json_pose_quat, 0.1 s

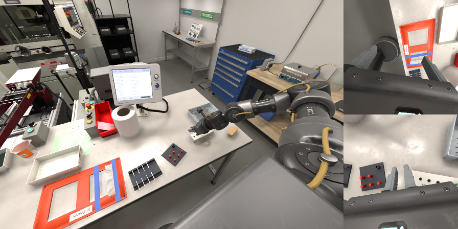R 491 -404 123, 59 21 -78, 33 -94 -1, 16. L 421 402 348, 1 -1 -100, 87 -50 1, 110. Base. Camera 121 -42 721, 62 -37 -69, -51 -86 0
{"right": {"position": [0.491, -0.404, 0.123], "rotation": [0.060, -0.931, -0.157, -0.325], "gripper": 0.016}, "left": {"position": [0.421, 0.402, 0.348], "rotation": [0.004, 0.866, 0.501, 0.001], "gripper": 0.110}, "base": [0.000, 0.000, 0.000]}

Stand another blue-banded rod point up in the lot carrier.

{"right": {"position": [0.500, -0.333, 0.122], "rotation": [0.032, -0.968, -0.137, -0.207]}, "left": {"rotation": [0.005, 0.866, 0.501, 0.000]}}
